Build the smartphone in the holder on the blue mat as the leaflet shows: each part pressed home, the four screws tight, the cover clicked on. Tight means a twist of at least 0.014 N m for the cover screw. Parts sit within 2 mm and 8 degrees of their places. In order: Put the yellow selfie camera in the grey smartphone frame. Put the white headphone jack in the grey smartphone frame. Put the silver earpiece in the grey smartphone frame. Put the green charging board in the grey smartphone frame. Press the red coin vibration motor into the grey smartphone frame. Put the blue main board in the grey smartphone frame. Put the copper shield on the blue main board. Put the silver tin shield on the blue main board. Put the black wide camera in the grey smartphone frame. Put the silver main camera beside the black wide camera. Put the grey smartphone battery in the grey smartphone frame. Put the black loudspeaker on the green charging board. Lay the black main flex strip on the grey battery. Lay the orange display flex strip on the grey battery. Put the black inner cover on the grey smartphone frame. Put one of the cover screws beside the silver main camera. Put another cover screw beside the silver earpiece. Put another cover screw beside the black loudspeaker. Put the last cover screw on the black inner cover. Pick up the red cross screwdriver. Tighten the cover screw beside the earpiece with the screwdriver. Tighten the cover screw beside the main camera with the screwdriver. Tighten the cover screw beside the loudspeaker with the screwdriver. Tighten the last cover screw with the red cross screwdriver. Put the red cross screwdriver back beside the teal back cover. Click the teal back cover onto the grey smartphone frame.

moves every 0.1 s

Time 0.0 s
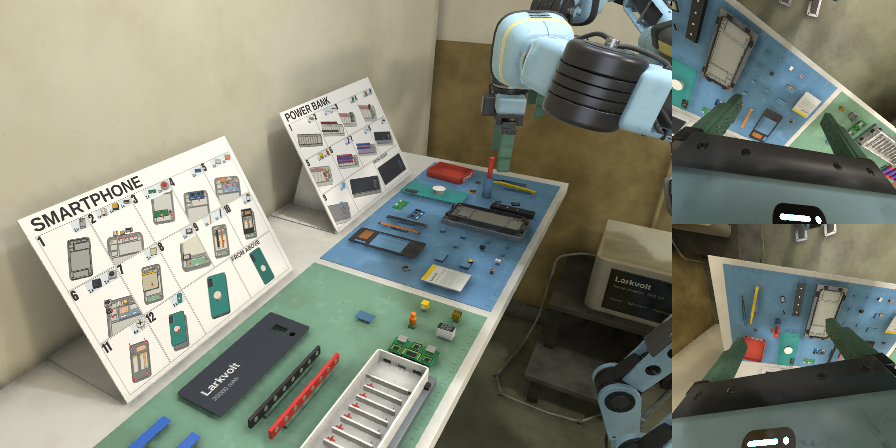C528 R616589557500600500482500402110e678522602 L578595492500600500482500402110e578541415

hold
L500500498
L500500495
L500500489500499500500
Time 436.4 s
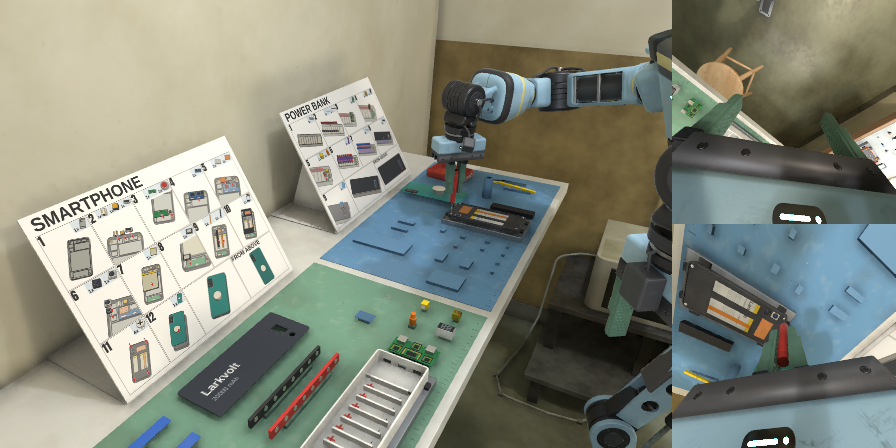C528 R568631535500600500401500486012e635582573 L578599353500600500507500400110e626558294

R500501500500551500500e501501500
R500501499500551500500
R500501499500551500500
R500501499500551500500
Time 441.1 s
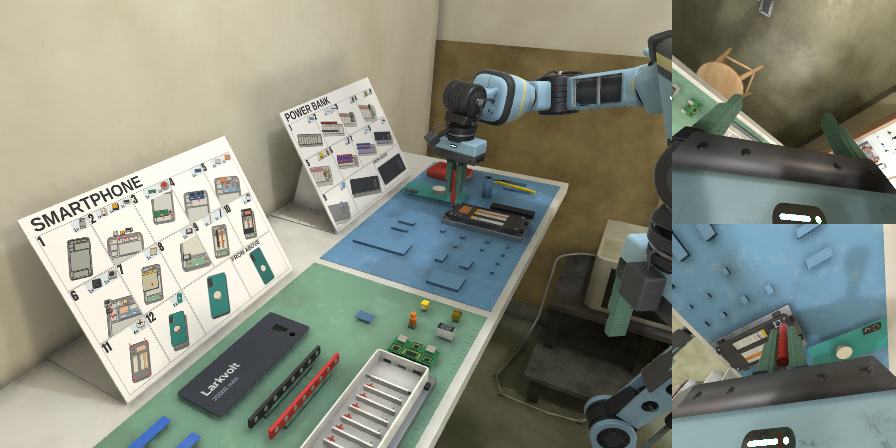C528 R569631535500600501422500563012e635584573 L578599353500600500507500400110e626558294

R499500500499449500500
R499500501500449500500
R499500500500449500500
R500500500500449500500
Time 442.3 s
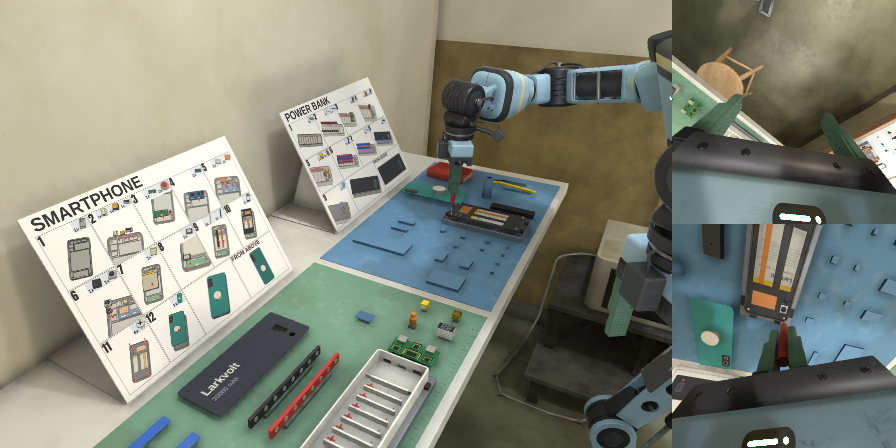C528 R568631535500600500505500400012e635579574 L578599353500600500507500400110e626558294

R501500500500470500500
R500500499500489500500
hold
hold
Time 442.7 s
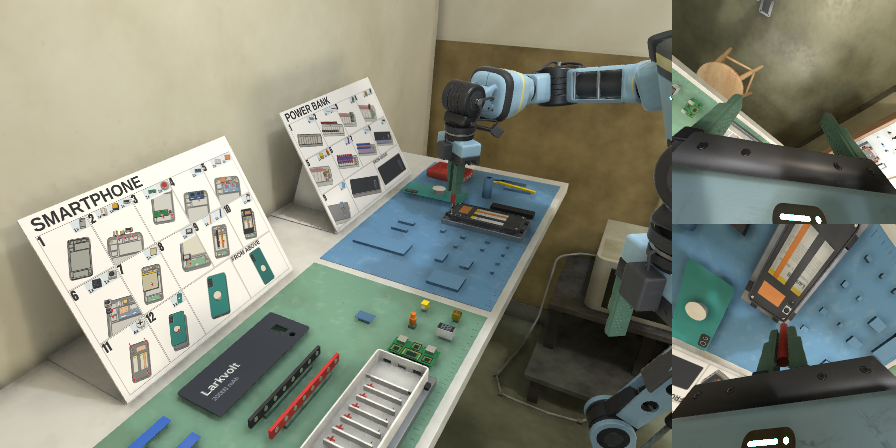C528 R568631535500600500531500405012e634579574 L578599353500600500507500400110e626558294

hold
R500501500
hold
R500501500500503500500
R500501500500521500500
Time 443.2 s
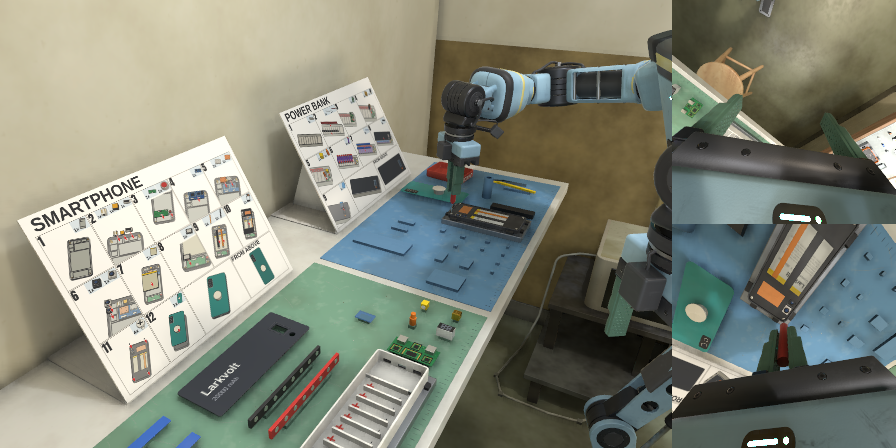C528 R568631535500600500526500403012e634579574 L578599353500600500507500400110e626558294

R500501500500540500500
R500501501500549500500e500500500
R500501501500551500500
R500501501500552500500
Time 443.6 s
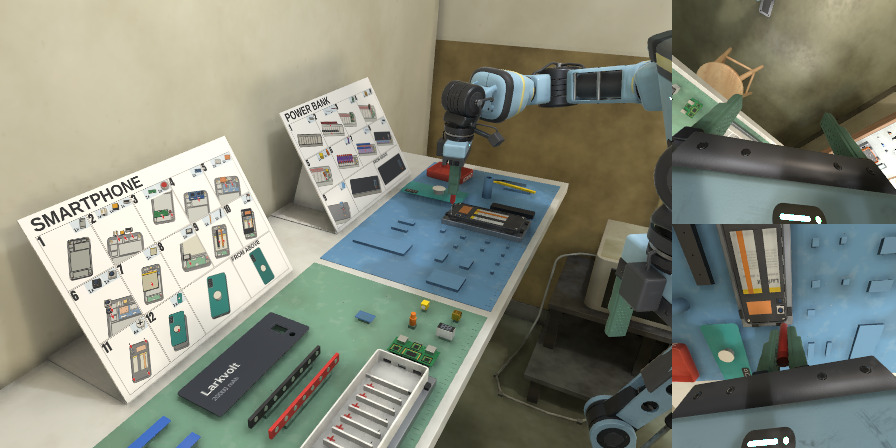C528 R568631535500600500454500411012e635579574 L578599353500600500507500400110e626558294

R500501500500551500500
R500501500500550500500
R500501500500551500500
R501501500500551500500
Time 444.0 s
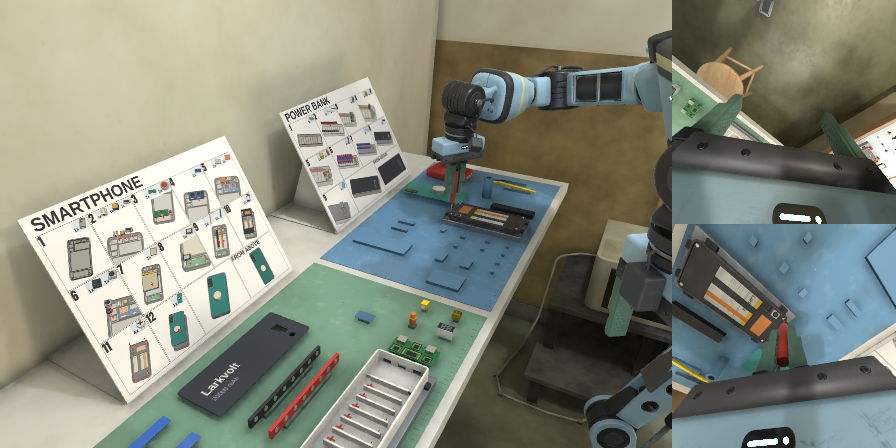C528 R568631535500600500406500467012e635581574 L578599353500600500507500400110e626558294

R501501500500551500500
R500501500500551500500
R500501500500551500500
R500501500500551500500
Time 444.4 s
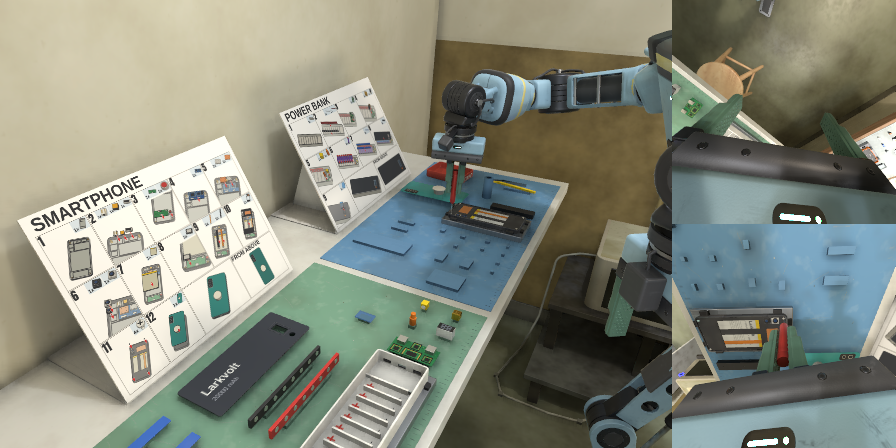C528 R569631535500600500409500542012e635583573 L578599353500600500507500400110e626558294

R500501499500551500500
R500501499500551500500e501501500
R500501500500551501500
R500501500500550501500
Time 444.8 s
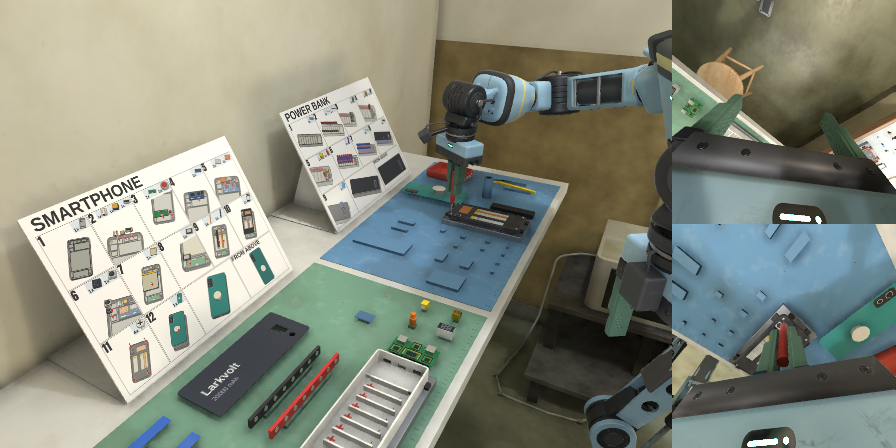C528 R569631535500600500464500593012e635584573 L578599353500600500507500400110e626558294

R500501499500550500500
R500501499500551500500
R500501499500552500500
R500501500500551500500
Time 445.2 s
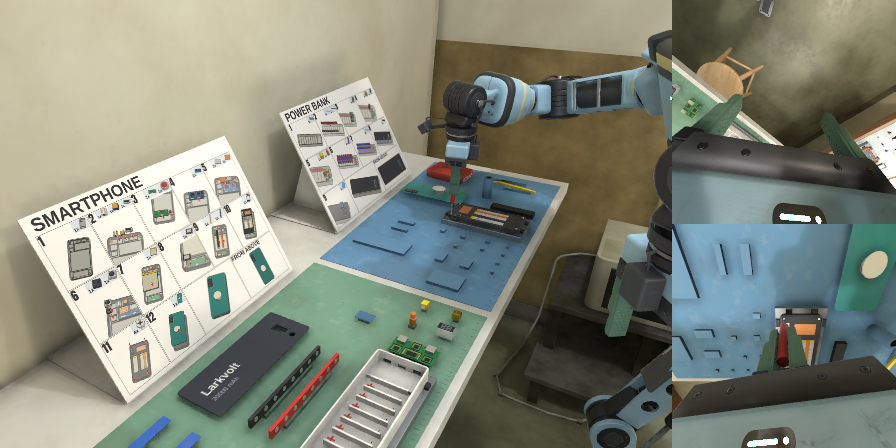C528 R569631535500600500540500592012e635587572 L578599353500600500507500400110e626558294

R500501500500550500500
R500501500500550500500
R500501500500551500500
R500501500500551500500
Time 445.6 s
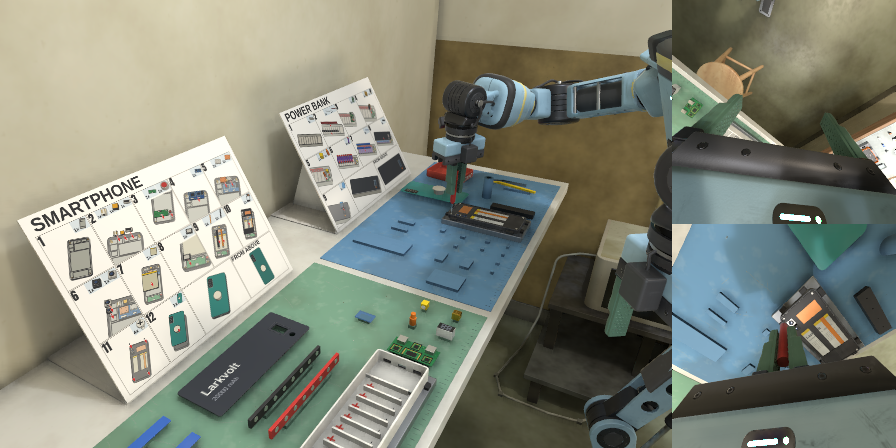C528 R569631535500600500592500539012e635589571 L578599353500600500507500400110e626558294

R499501500500550500500
R499501500500551500500
R499501500500551500500
R500501500500550500500
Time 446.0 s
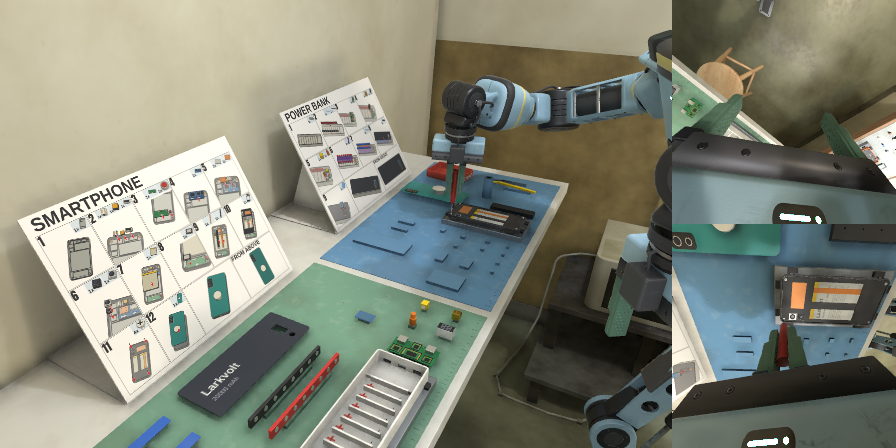C528 R568631535500600500593500464012e635593569 L578599353500600500507500400110e626558294

R500501500500547500500e500504498
R500501500500530500500
hold
hold
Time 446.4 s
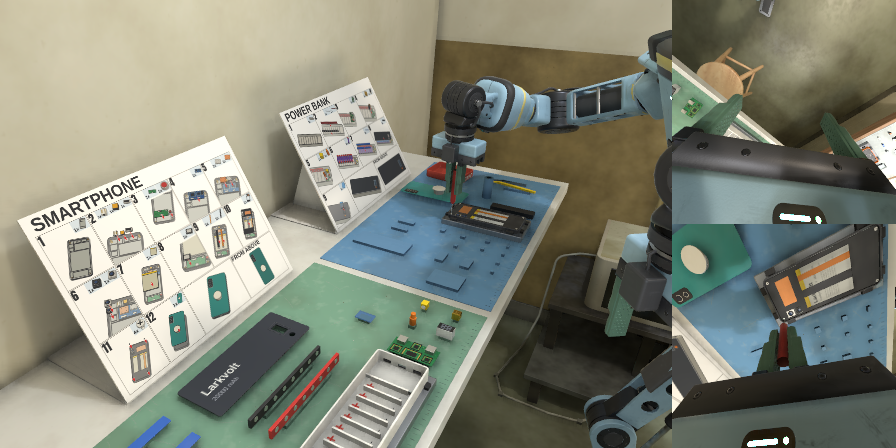C528 R568631535500600500575500433012e635594569 L578599353500600500507500400110e626558294

hold
R500500499
R500499499
R500499500
R500499501499496500500
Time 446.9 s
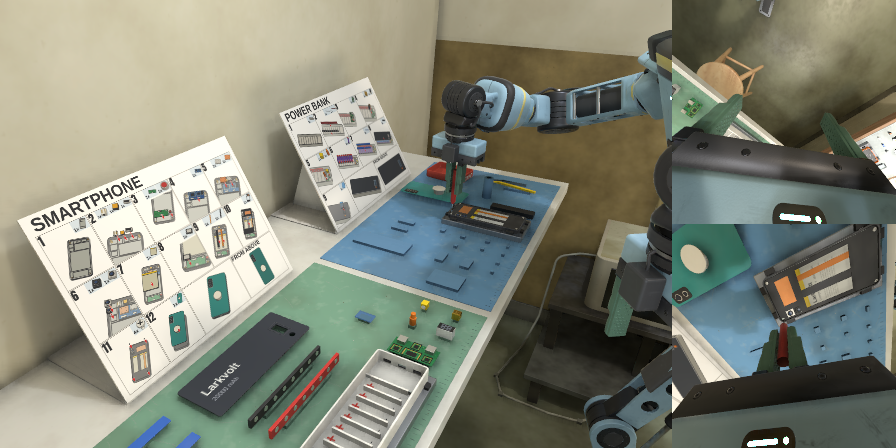C528 R568631535500600500575500434012e635594569 L578599353500600500507500400110e626558294

R500499501500479500500
R500499500500460500500
R500500499500451500500
R500500500500450500500
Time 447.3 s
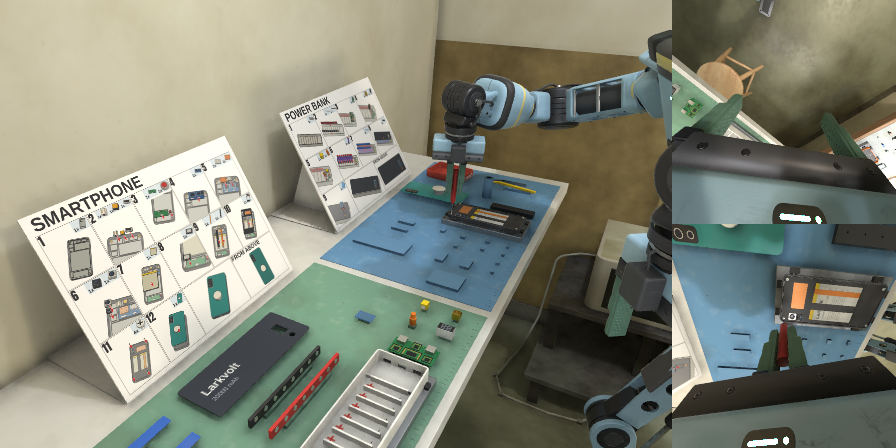C528 R568631535500600500599500488012e635592570 L578599353500600500507500400110e626558294

R500500501500449500500
R500500500500449500500
R500500500500450500500
R500500500500449500500
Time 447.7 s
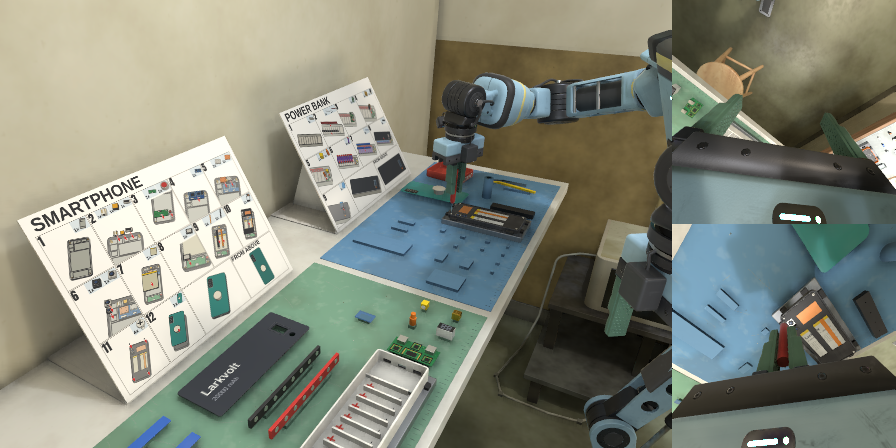C528 R569631535500600500580499559012e635589571 L578599353500600500507500400110e626558294

R500499500499449500500
R500499500499449500500
R500500501500449500500
R500500501500449500500
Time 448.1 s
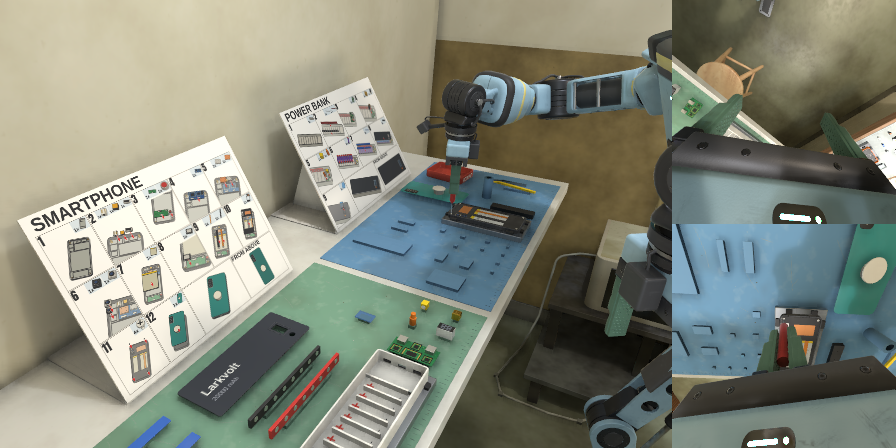C528 R569631535500600500516500599012e635587572 L578599353500600500507500400110e626558294

R500500500500449500500
R500500500500449500500
R500500500500449500500
R500500500500449500500
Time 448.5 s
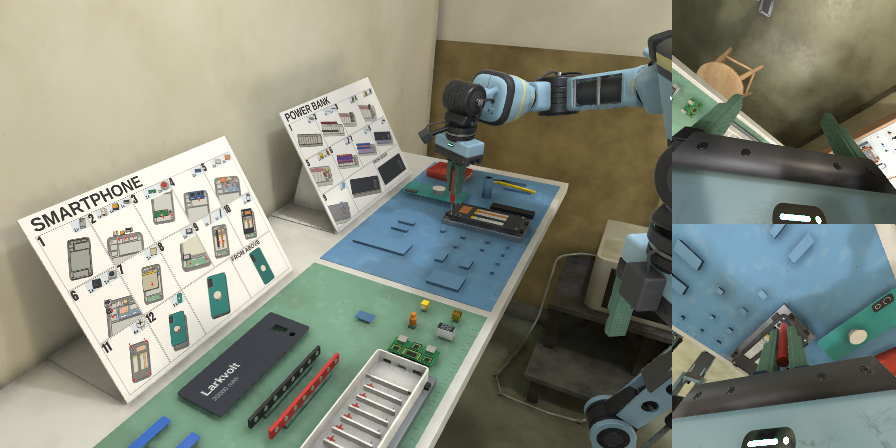C528 R569631535500600501443500582012e635585573 L578599353500600500507500400110e626558294

R500500500499449500500
R500500500499449500500
R500500501500449500500
R500500500500450500500
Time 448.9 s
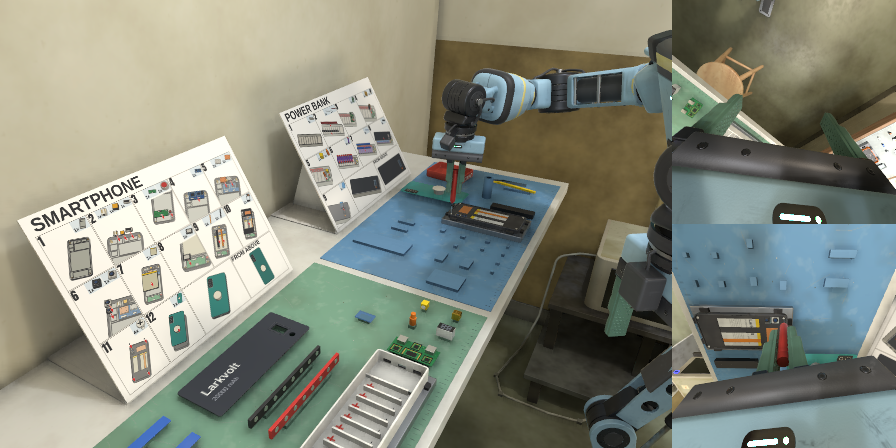C528 R568631535500600500402500520012e635583573 L578599353500600500507500400110e626558294

R500500500500449500500
R499500500500449500500
R499500500500449500500e499493501
R500500500500449500500
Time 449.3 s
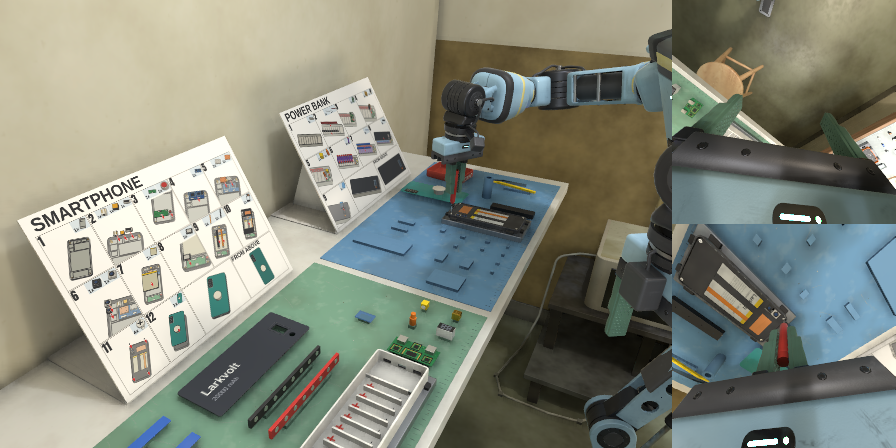C528 R568631535500600500416500446012e635581574 L578599353500600500507500400110e626558294

R500499500500449500500
R500500499500449500500
R500500499500449500500
R500500500500449500500
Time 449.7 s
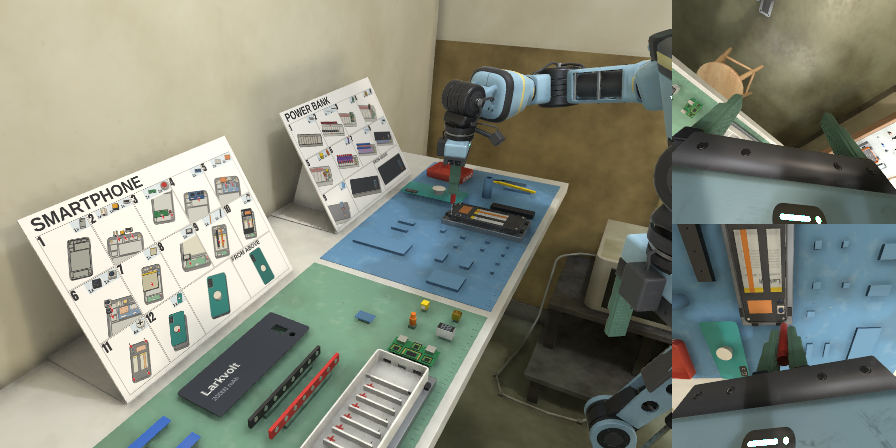C528 R568631535500600500477500403012e635579574 L578599353500600500507500400110e626558294

R500500500500449500500
R500500500500452500500
R500500500500471500500
R500500500500490500500
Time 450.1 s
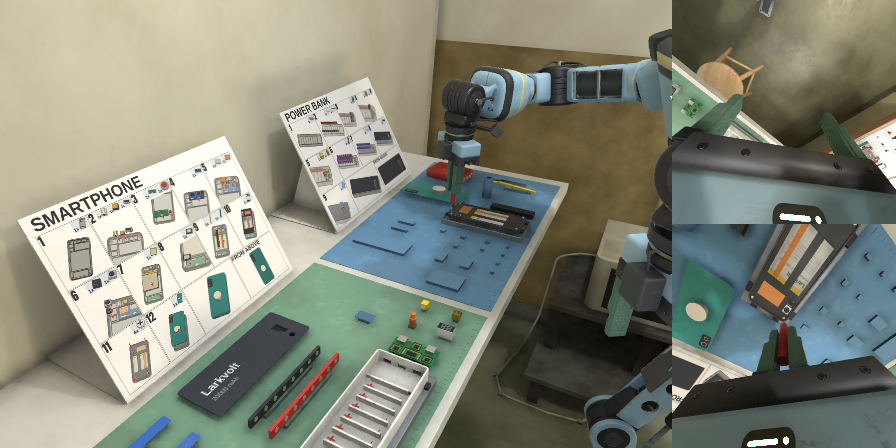C528 R568631535500600500531500405012e635578574 L578599353500600500507500400110e626558294

hold
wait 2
R500501500
hold
R500501500500503500500
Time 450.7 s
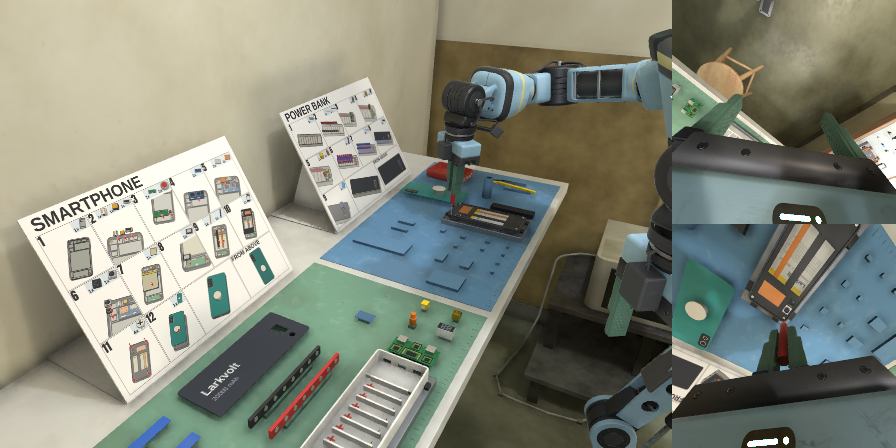C528 R568631535500600500531500405012e635579574 L578599353500600500507500400110e626558294

R500501500500519500500
R500501500500536500500
R500501500500545500500
R500501500500546500500
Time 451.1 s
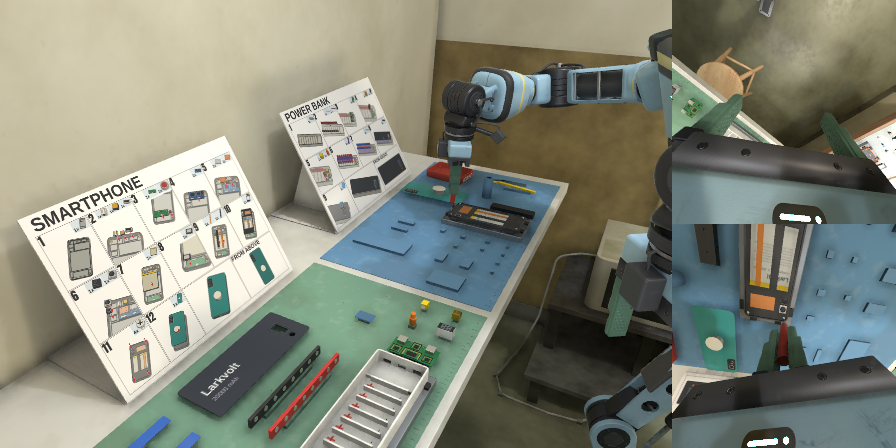C528 R568631535500600500478500402012e635580574 L578599353500600500507500400110e626558294

R500502500500546500500
R500502500500546500500e500501500
R500502500499546500500
R500502500499547500500
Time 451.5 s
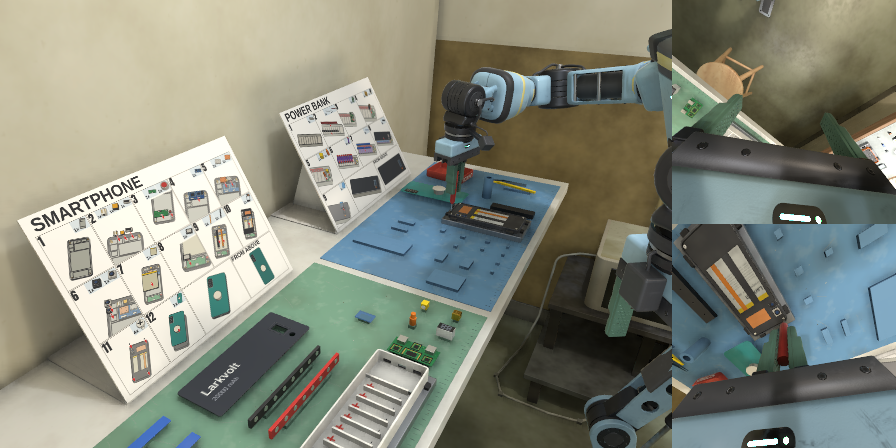C528 R568631535500600500421500439012e635580574 L578599353500600500507500400110e626558294

R500502500500546500500
R500502500500546500500
R500502500500546500500
R501502500500546500500
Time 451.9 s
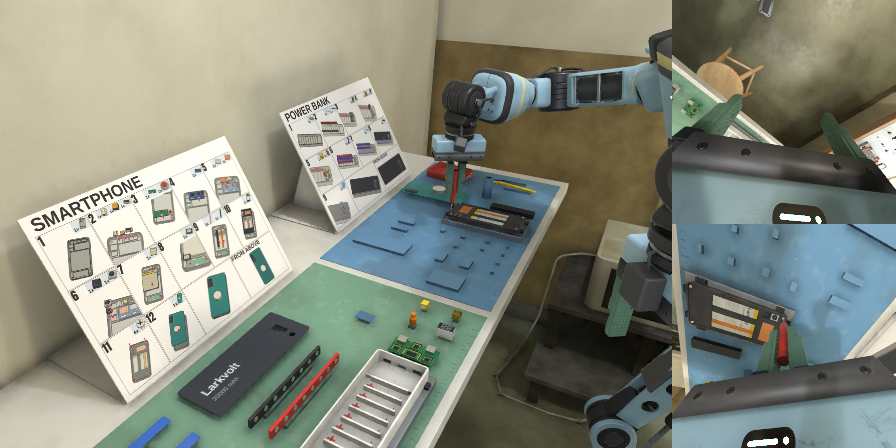C528 R568631535500600501400500504012e635582573 L578599353500600500507500400110e626558294

R501502500500547500500
R500501499500546500500
R500501499500546500500
R500501500500546500500
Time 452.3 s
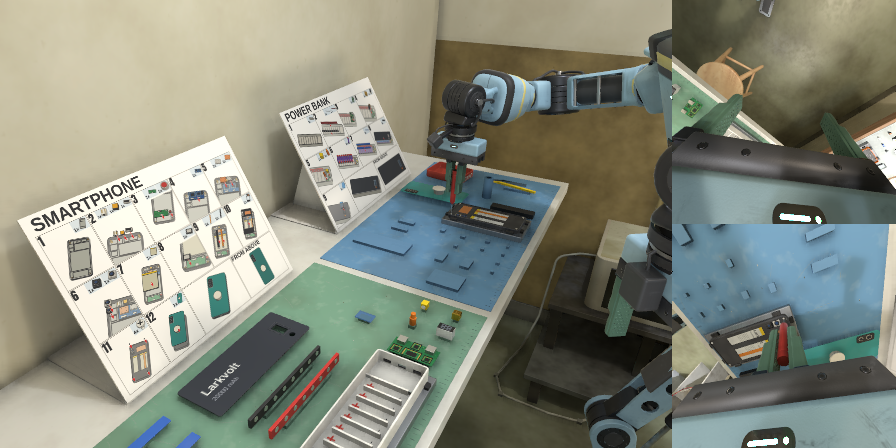C528 R569631535500600501426500568012e635584573 L578599353500600500507500400110e626558294

R500502500500547500500e501501500
R500502500500546500500
R500501500500546500500
R500501500500543500500
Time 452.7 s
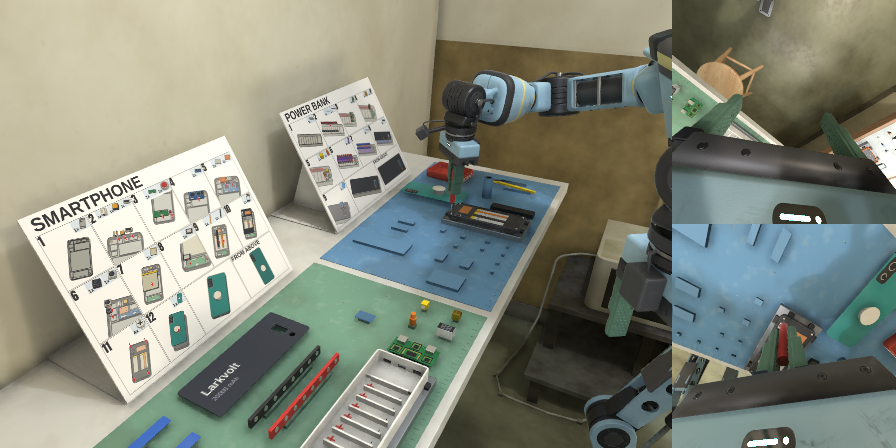C528 R569631535501600500487500599012e635585572 L578599353500600500507500400110e626558294

R500501500500527500500
R500501500500509500500
hold
R500501500500500500500
hold
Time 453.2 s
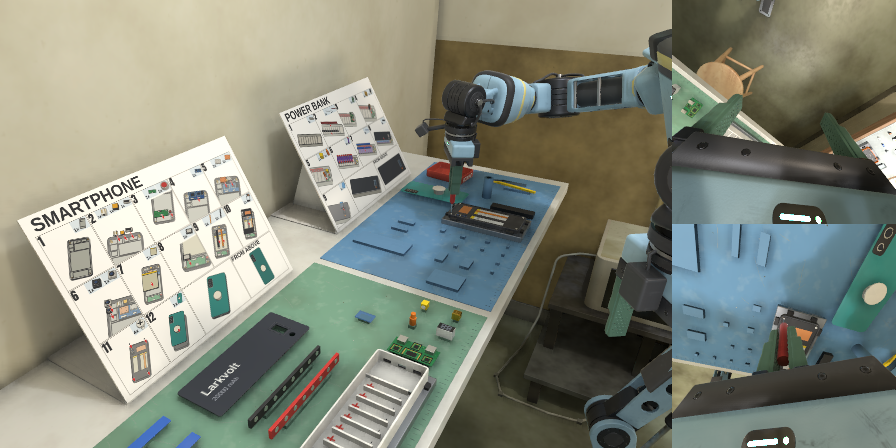C528 R569631535500600500503500600012e635586572 L578599353500600500507500400110e626558294

hold
R501500500
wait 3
R500501501
R500502501
R501503501
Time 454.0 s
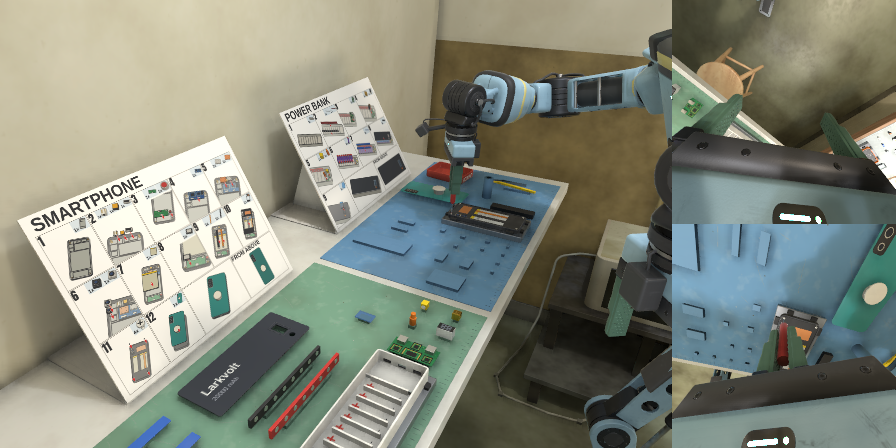C528 R569631535500600500503500600012e636586572 L578599353500600500507500400110e626558294

R501505500
hold
R501505500500501500500
R500505500500508500500
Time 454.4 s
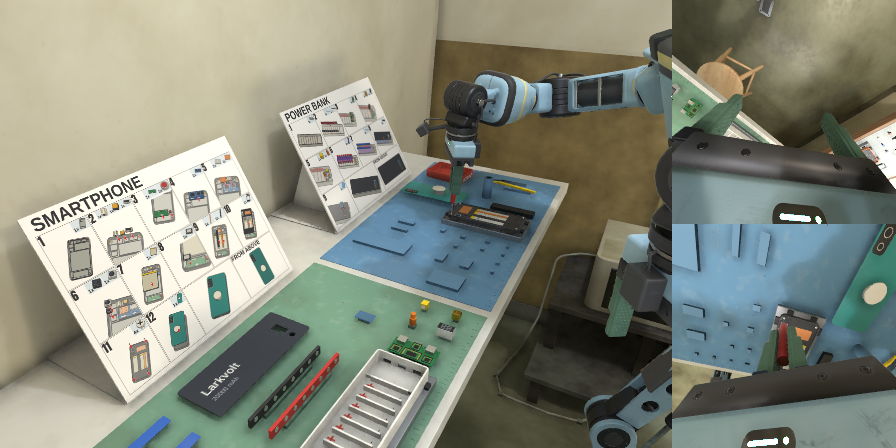C528 R569631535499600500503500600012e636586572 L578599353500600500507500400110e626558294

R500505500500516499500
R500505500500520499500
R500505500500521499500
R500505500500521500500
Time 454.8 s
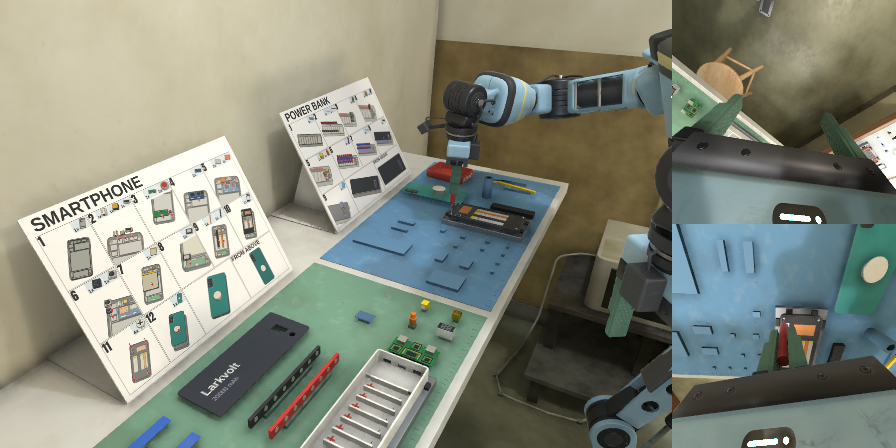C528 R569631535500600500530500595012e636587572 L578599353500600500507500400110e626558294

R501505499500520500500
R501505499500520500500
R500505500500519499500
R500505500500512499500
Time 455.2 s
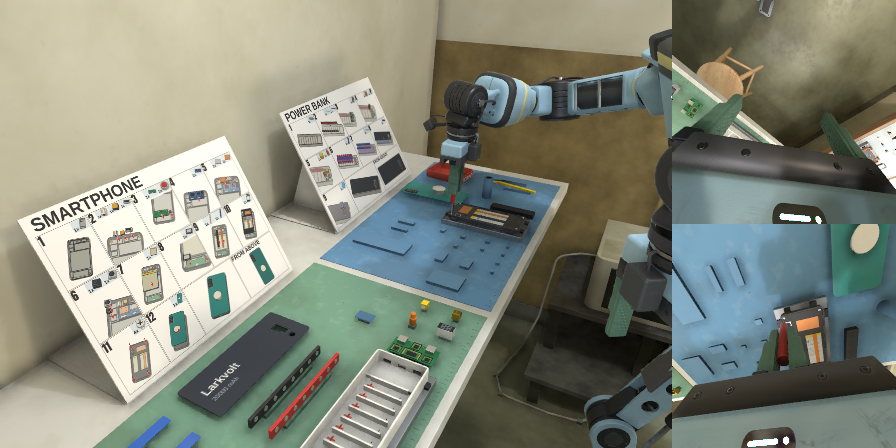C528 R569631535500600500556500583012e636588572 L578599353500600500507500400110e626558294

hold
hold
R500502500
R500500500
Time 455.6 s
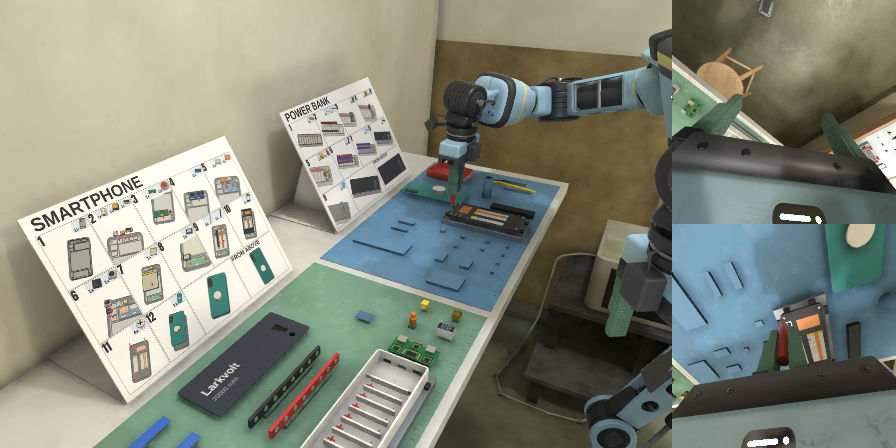C528 R569631535500600500559500581012e635588571 L578599353500600500507500400110e626558294

R500498500
R500497500500499500500
R500497500500493500500
R501498500500485500500
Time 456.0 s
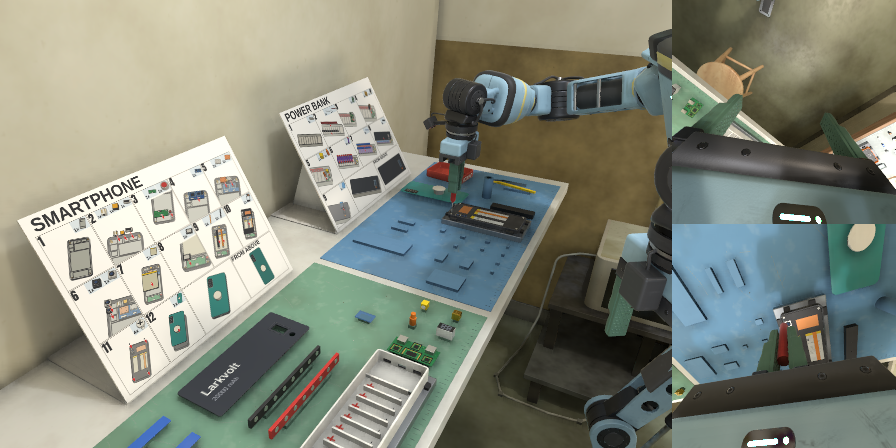C528 R569630535500600500553500585012e635587571 L578599353500600500507500400110e626558294

R500499500500482500500
R500500500499483500500
R500500500499489500500
hold
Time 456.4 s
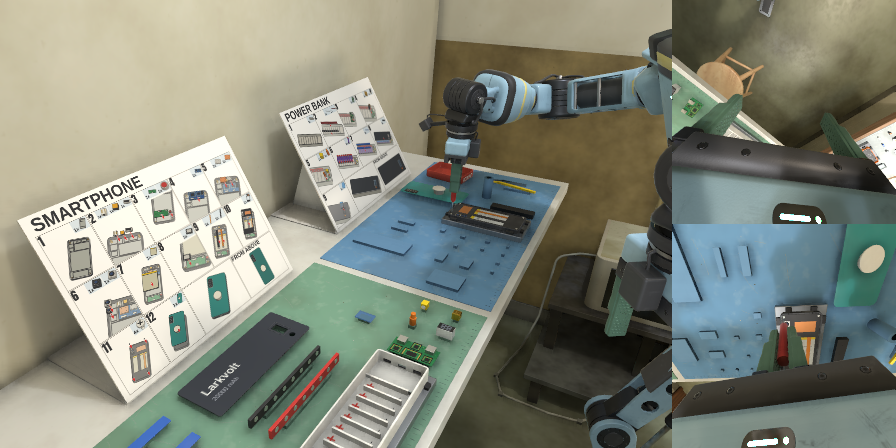C528 R569630535500600500535500594012e636587572 L578599353500600500507500400110e626558294

hold
R500502500
R500503501
R500504501
